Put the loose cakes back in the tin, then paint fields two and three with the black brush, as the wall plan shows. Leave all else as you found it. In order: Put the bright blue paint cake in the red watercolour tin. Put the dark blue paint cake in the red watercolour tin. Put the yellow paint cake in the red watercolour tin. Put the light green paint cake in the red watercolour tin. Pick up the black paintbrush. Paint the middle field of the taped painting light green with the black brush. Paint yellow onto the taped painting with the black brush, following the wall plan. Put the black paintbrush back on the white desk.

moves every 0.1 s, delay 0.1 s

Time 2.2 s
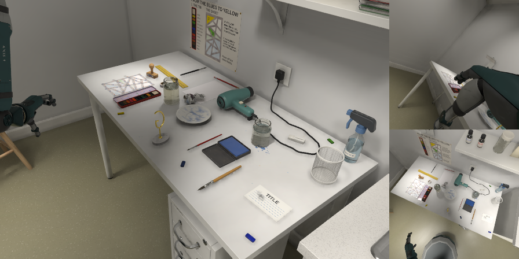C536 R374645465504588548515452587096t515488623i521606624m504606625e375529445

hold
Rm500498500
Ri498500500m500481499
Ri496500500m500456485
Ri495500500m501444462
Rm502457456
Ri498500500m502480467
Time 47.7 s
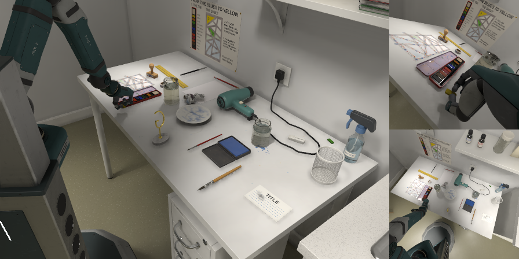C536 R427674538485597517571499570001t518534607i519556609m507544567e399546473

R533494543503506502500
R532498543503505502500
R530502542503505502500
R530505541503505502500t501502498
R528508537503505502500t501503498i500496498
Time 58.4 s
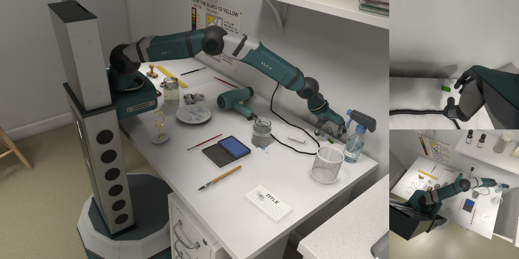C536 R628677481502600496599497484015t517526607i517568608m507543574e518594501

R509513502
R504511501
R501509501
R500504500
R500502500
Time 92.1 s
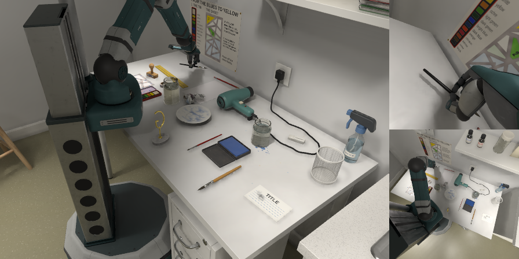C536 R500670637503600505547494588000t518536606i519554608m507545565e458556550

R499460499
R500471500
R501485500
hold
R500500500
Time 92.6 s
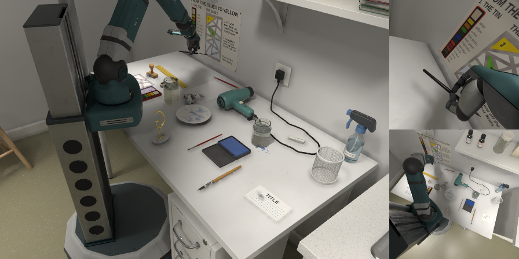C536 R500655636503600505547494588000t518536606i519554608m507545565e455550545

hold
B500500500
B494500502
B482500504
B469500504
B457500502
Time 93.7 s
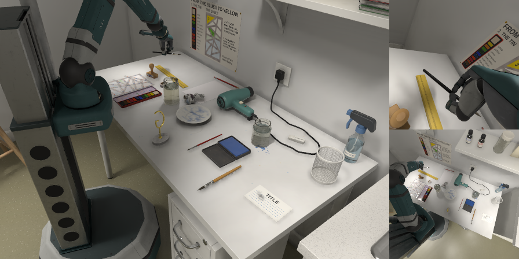C536 R457655633503600505541494591000t518536606i519554608m507545565e415550538

B440501514
B447501514
B456501512
B467501510
B480501507
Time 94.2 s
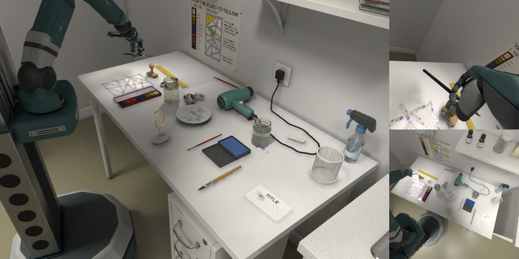C536 R424655627503600506537494593000t518536606i519554608m507545565e388550531

hold
hold
hold
hold
hold
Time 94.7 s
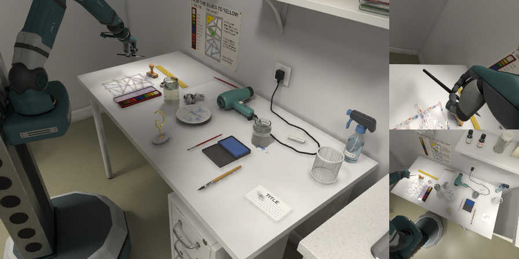C536 R420655626502600506536494593000t518536606i519554608m507545565e386550530

hold
R502500490500501500500 B500500500
R505501478499503500500
R508505463499504501500
R510510455499506501500
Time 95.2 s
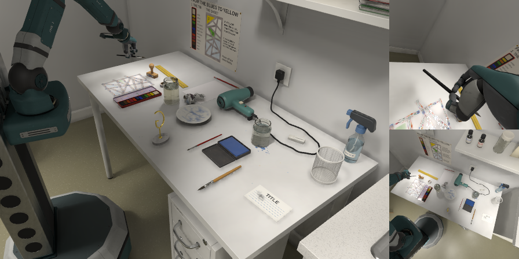C536 R421655620502600505539494592000t518536606i519554608m507545565e386547526

R511513450499507501500
R513515449498507501500
R513518450498507501500
R513520451498508501500
R513522452498508501500
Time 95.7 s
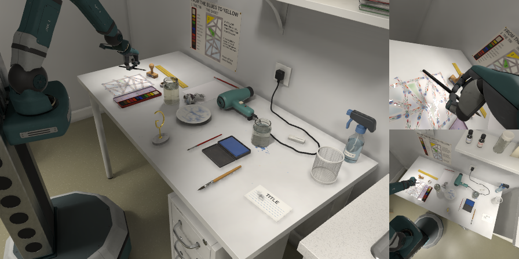C536 R426663595501600503550497587000t518536606i519554608m507545565e388543518

R513523454498508501500
R512525458498508501500
R510526463499507501500
R506523475499505500500
R503518488
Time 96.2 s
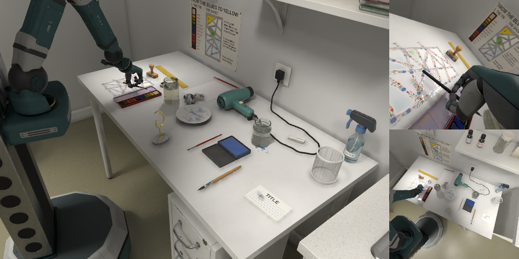C536 R431676573499600501561500579000t518536606i519554608m507545565e395545517

R502510496
hold
hold
Rt500504498
R500500500t499503499i500498499
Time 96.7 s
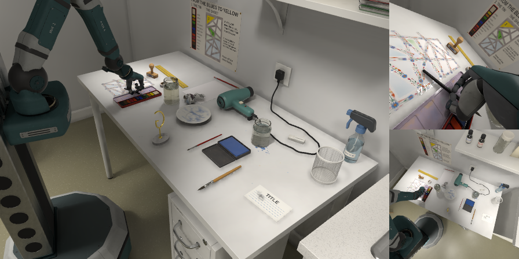C536 R432680572499600501562500579000t518536606i519554608m507545565e396546519

R499500500500500500500t500501500i500499500
Rt500499500i500501500
Rt501496500i500503500
Rt500494500i499505499
Rt500494501i499509500m500499504
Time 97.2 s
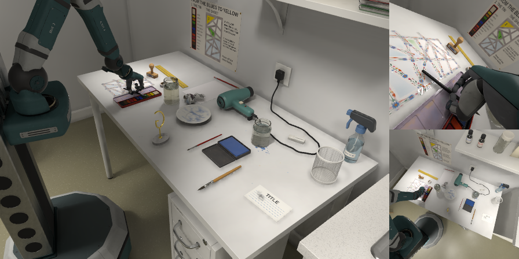C536 R432680572499600501562500579001t518534606i519556608m507545565e396546519

Rt500497500i499507500m500500506
Rm499500506
R500499500m499500506
R500492500498498499500
R499486500496494499500m500500502
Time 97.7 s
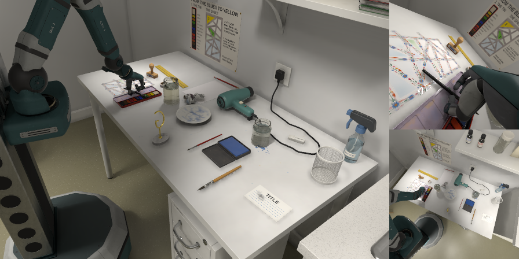C536 R432679572499600500562500579009t518530606i518564608m506544572e396545518

R499487500493490497500m500500501
R499492500490486497500t499500501
R500495501489485497500m500500501
R500496501489484497500
R500496500489484497500
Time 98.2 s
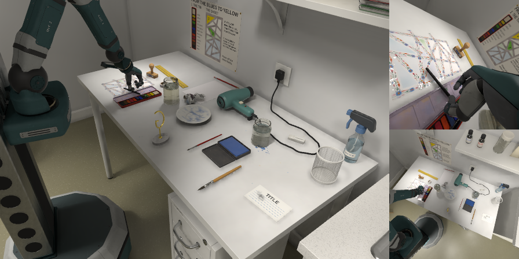C536 R432674571506599486544510589009t517530607i518564608m506543574e393543516

R500496500490483497500
R499495501490483497500
R499496501490483497500
R499496501491484498500
R499496501491484498500
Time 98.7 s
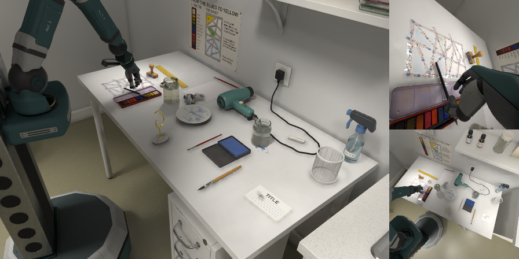C536 R432672571519594471516526595009t517530607i518564608m506543574e392543516

R499496501491483498500
R499497500491483499500
R499497500491483499500
R499497500492482499500
R499498500492482499500
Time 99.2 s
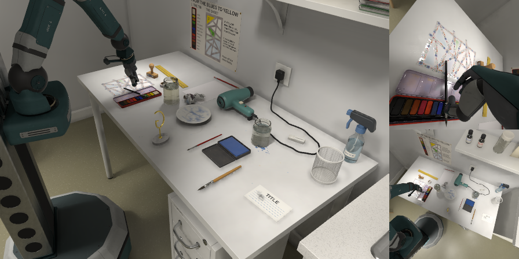C536 R432670571531588465488541590009t517530607i518564608m506543574e391543517

R500499500492483500500
R500500501492483500500
R500500501492482500500
R499499500492482501500
R499500500493483501500
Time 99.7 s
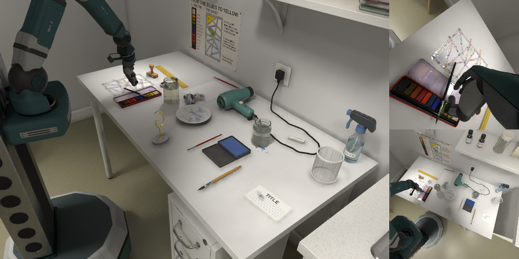C536 R432669571544583465460553575009t517530607i518564608m506543574e392545520

R500500500496489500500
R500500500
R500499499500500500500
hold
R500500500
hold
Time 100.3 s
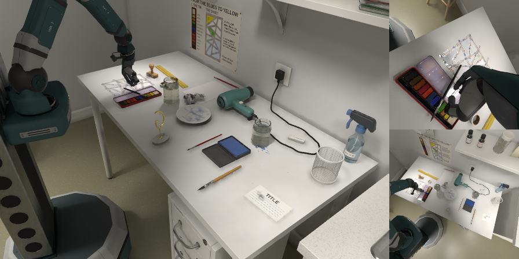C536 R432669571548581467451556566009t517530607i518564608m506543574e392546521

R500500500499496500500
R500500500496489501500
R500500500494484502500
R500501500493482502500
R499501500494482502500
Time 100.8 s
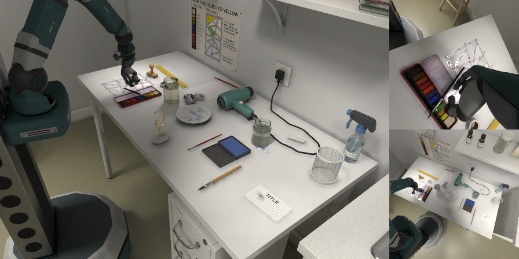C536 R432669572553580471438560551009t517530607i518564608m506543574e392547522

R499501500494482503500
R499500500494481503500
R500500500494481503500
R499500499495482504500
R499500499495482504500
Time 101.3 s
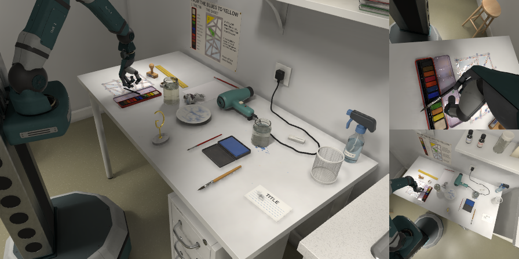C536 R432670572557580481422560520009t517530607i518564608m506543574e393549525

R499500500495482504500
R499500500495482505500
R499500500495482505500
R499500500495482506500
R500499500496482506500
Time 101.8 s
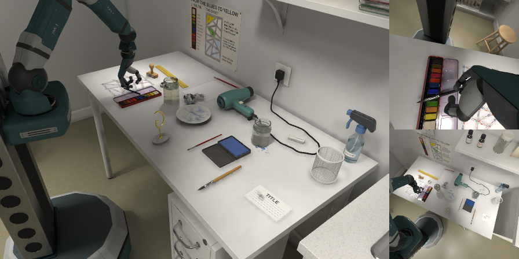C536 R432670572554584492416553488009t517530607i518564608m506543574e394551527

R500499500496482506500
R499500500496483507500
R499501500496483507500
R499500500497482507500
R499499499497482508500
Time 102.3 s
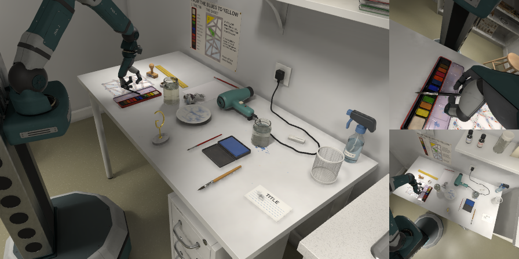C536 R431670573543590503419540457009t517530607i518564608m506543574e396553529

R499500499497483508500
R499501500497483509500
R499500500497484509500
R500500500498484509500
R500500499499486509500
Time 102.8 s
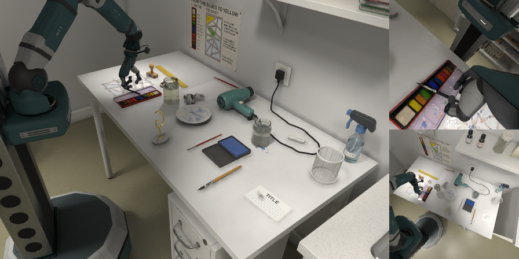C536 R430670572526596509431525432009t517530607i518564608m506543574e398557531

R500500500499489507500
R499500500499493505500
hold
hold
hold
